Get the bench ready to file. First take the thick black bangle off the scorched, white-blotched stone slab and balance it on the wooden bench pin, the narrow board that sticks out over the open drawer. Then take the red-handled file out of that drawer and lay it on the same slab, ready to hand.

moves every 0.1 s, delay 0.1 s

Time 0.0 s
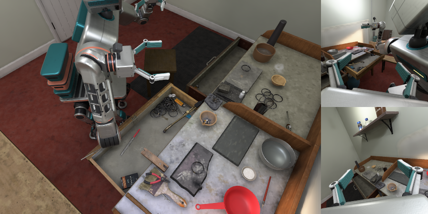C556 R505622386598507518517510402144e445696345 L484655526488507401403519513144e463724624

hold
R498496500 L499496500e498494504
R495487499500500499500e491490498 L497488500500500499500e493481511
R493476499500500498500e484481497 L495477500500500498500e487465515
R492467499500500497500e478472496 L494468499500500497500e484454516
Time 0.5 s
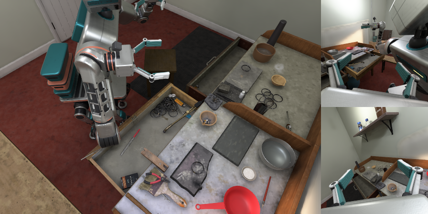C556 R505620386598506518517510402144e444695344 L483653526488507401403520513144e463722625

R494464500e478467496 L496464499e483450514
R498467500e480467496 L499467500e483454510
R500471500e483470498 L501471501e483459507
R501475500e484473499 L501475501e482463505
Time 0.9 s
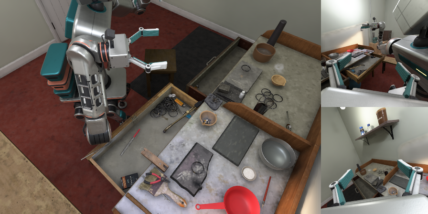C556 R503608386598504518518509402144e437685343 L482641526488507401403522513144e458706629

R502476500e484473499 L501476500e483464504
R503478500500500501500e485474499 L502478500500500501500e483465503
R505480501500500502500e485474499 L503479500e483465503
R506485501e485477500 L505484500500499502500e481467503
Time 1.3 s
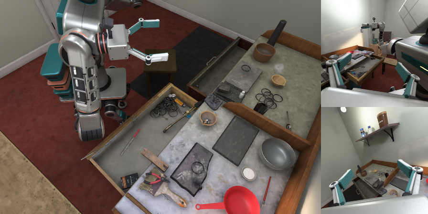C556 R503599386598505518518509402144e432675342 L482633526488507401403522513144e452694631

R507493501500500502500e487485500 L505492501500499502500e483475504
R506500500 L504499500
hold
L502500500500500501500
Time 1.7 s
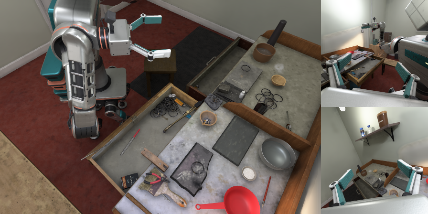C556 R505597386598507518518510402144e427670343 L483631526489507401403520513144e447685632

hold
hold
hold
R503508495500502502500 L500500500
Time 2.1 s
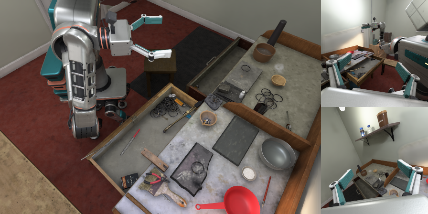C556 R505597386598507518518510402144e427670343 L484631526488507401403519513144e447685632

R506518489500503505500
R511533480500505508500
R516545472501507511500
R519553468501509513500
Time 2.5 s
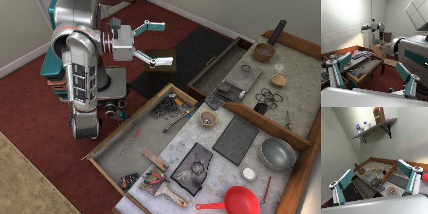C556 R508604382598512515513511401144e426672343 L484631526488507401403519513144e447685632

R519557466501509514500
R519557465501509514500
R519558465501509514460
R520557465500510514460
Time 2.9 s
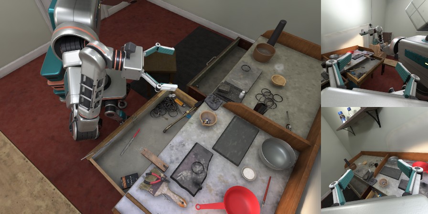C556 R514623371596527506502513401144e423680345 L484631526488507401403519513144e447685632

R519557465500510514460
R519557465500510514460
R519557465501510514475
R520557465501510515500
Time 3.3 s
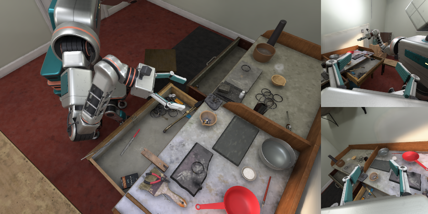C556 R521642359591542496489513401093e418685346 L484631526488507401403519513144e447685632

R520556465501509514500
R520556465501509514500e492489494
R519557465501509514500e493486493
R519556465500509514500e493478490
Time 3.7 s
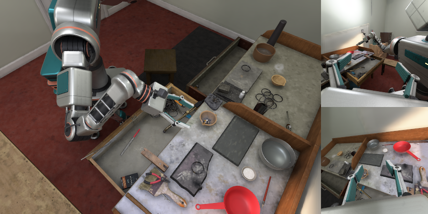C556 R528661347582556488477512403080e415684345 L484631526489507401403519513144e447685632

R519556465500509513500e499478491
R519556465500509513500
R520556465501509513500e510474492
R521555465501509513500e515468492
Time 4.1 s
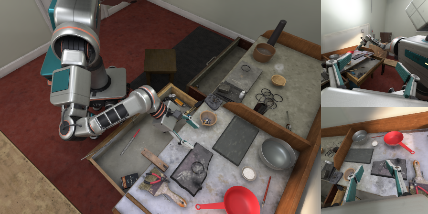C556 R534680335570569480466508406080e414677342 L484631526489507401403519513144e447685632

R520553465501509513500e520464493
R517548468500508512500e522468496
R515542471500507510500
R512537476500506508500
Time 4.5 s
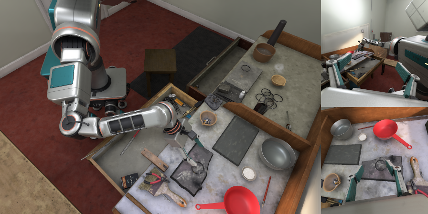C556 R541698324556579475456503410080e421666340 L484631526489507401403519513144e447685632

R509532482500505505500e519503505
R507528489500503503500e513508505
R505518495
hold
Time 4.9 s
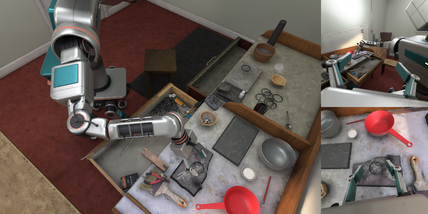C556 R543709318549583472451500413080e427665341 L484631526488507401403519513144e447685632

hold
hold
R502509499
R503518499
R503522499
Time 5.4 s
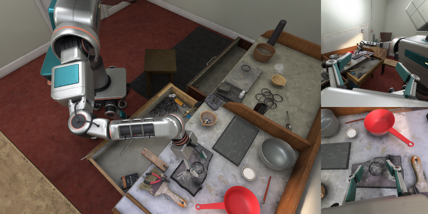C556 R544711318549582472451500413080e428666342 L484631526488507401403519513144e446685632

R502519499
R501511499
R500506500
hold
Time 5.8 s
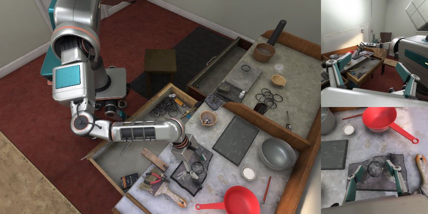C556 R545717317549582472451500413080e429669343 L484631526488507401403519513144e446685632

R500502500
hold
R500500500500500500470
hold
hold
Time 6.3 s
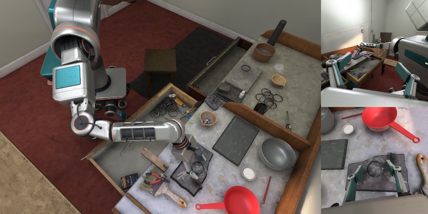C556 R545718317549582472451500413080e429670343 L484631526488507401403519513144e446685632

hold
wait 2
R500499500500500500491
R499490500500501500500
R496479501
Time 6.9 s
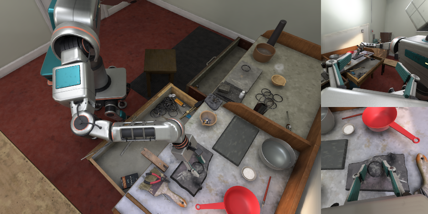C556 R545718317549582472451500413057e429670343 L484631526488507401403519513144e446685632

R490472503500503500500
R484474505500504500500
R487484505
hold
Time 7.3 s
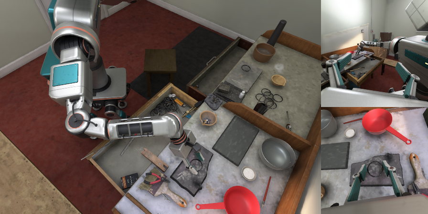C556 R541710318549582470448500415057e426664341 L484630526488507401403519513144e447685632

R498498501
hold
hold
hold
hold
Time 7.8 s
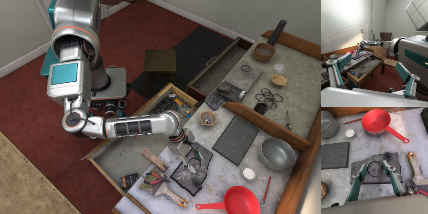C556 R540709319548582470447500415057e424661340 L484630526488507401403519513144e447685632

Re499490498
Re498483497
Re499479497
R500499501e500482498
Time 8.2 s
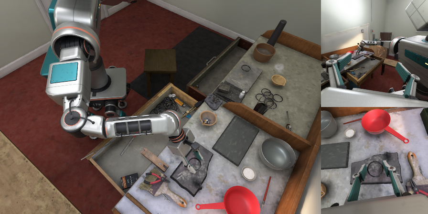C556 R540709319548582470447500415057e424659340 L484631526488507401403519513144e447685632

R497499501500501499500e497477497
R488499504500503499500e491460496
R477499510499506499500e485435497
R461497517499509498500e482416502
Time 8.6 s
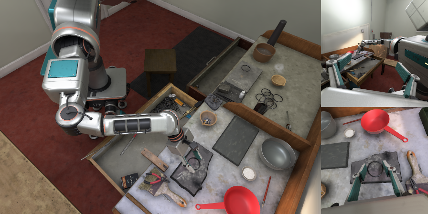C556 R538709320548582468445500416057e423651339 L484631526488507401403519513144e447685632

R447498523499512498500e478417507
R438499525500515498500
R435499525500516498500
R434499524500516498500
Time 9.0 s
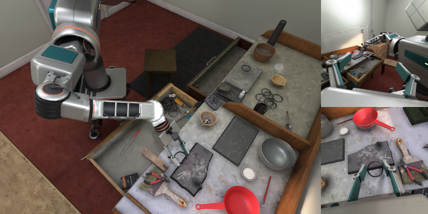C556 R522708327546579460434500425057e416625340 L484631526488507401403519513144e447685632

R434502523500516498500
R435506519499516498500
R439512512499516498500
R451519501499514498500
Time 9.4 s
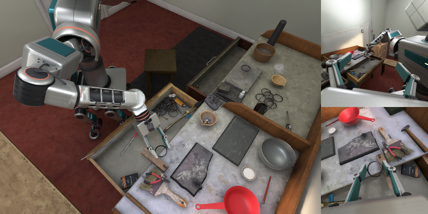C556 R500709334541578452422502437057e408612343 L484631526488507401403519513144e447685632

R466523494499511498500
R482523492
R493518495500503500500
R498510498
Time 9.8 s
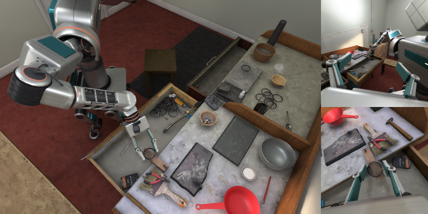C556 R488716333536576447415503447057e405611344 L484631526488507401403519513144e447685632

R500505500500500500519
R500502500500500500500
hold
hold
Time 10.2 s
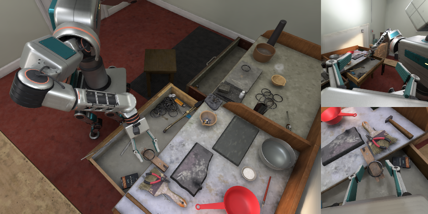C556 R488718333536577447415503447076e406613343 L484630526488507401403519513144e447685632

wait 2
R500490502500502500500
R498481504500504500500
R495479510501510500500
R490486517502516500500e509499500
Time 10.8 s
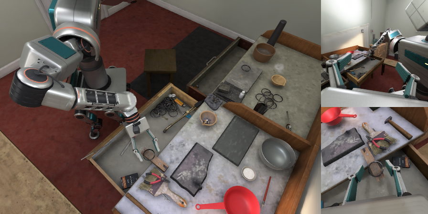C556 R488715333535577446414503449076e405612343 L484631526488507401403519513144e447685632

R487496522503521501500
R485503524503523501460
R484507526503524501460
R485508526502524500460
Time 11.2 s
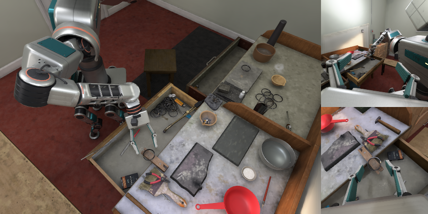C556 R484712340523578442405504468076e409613343 L484631526488507401403519513144e447685632

R485511526502524501460
R485513526503523501479e525535494
R485515525503523501500e525535496
R486516524503523500500e524534498
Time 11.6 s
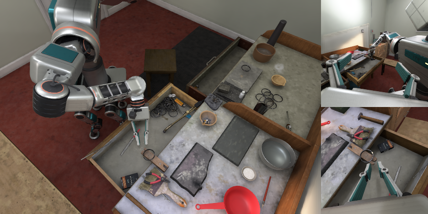C556 R479715348507580441400504495022e417624340 L484631526488507401403519513144e447685632

R487516521502521500500e520534498
R489515517502517500500e515530499
R491514514502514501500e512525500 Le500501500
R492514513502514501500e513516501 Le500500500
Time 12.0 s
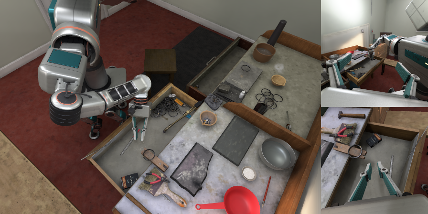C556 R475721356492582443402504519022e424635339 L484630526489507401403519513144e447685632

R491515514502515501500
R490517516502517500500
R490520519502518500500
R489523522503520500500
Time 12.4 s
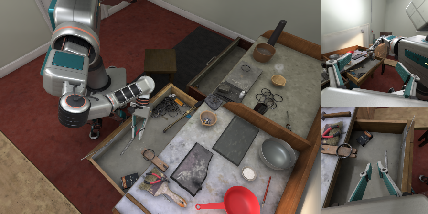C556 R472725360482583447407503536022e429638340 L484630526488507401403519513144e447685632

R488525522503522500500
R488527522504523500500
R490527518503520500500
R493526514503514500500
